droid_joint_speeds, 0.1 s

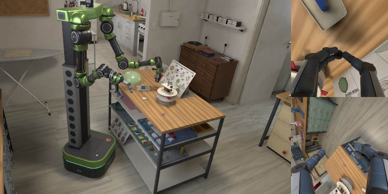R joints 27 -10 140 26 -55 154, 505 -361 327, 62 -12 -78, -78 -1 -62, 72, tips 0 -45 145, 12 44 147, -12 44 147. L joints 22 19 84 -28 -81 -127, 558 460 108, -2 -8 -100, 23 97 -9, 13, tips 0 15 144, 12 -12 145, -12 -17 146. Torso joints 719. Base. Camera 1010 -1755 1093, -22 86 -47, 95 29 9

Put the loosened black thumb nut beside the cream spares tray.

[0.00, 0.00, -0.01, 0.00, 0.00, 0.00, 0.42, 0.000, 0.000, 0.000, 0.000, 0.000, 0.000, 0.000, 0.000, 0.000, 0.24, -0.08, -0.14, 0.09, 0.41, -0.30, 1.00, 0.000, 0.000, 0.000, 0.000, 0.004, -0.012, 0.000, 0.000, 0.000, 0.000, 0.000, 0.000, 0.00]
